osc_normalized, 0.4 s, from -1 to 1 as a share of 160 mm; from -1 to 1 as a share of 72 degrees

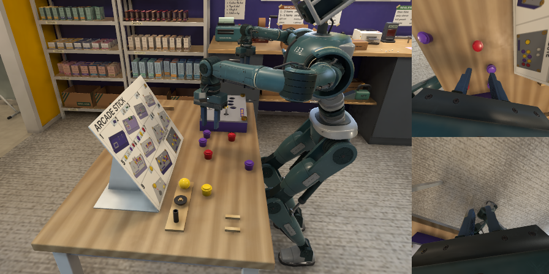R 310 -410 123, 0 0 -100, -79 -61 0, 25. L 449 317 115, 0 0 -100, 90 -43 0, 39. Base. Camera 378 1232 572, 8 -87 -49, -100 -10 0

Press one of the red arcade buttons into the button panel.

[0.000, 0.000, 0.000, 0.000, 0.000, 0.000, 0.55, 0.021, 0.272, -0.241, 0.000, 0.000, 0.000, 0.29, 0.000, 0.000, 0.000]
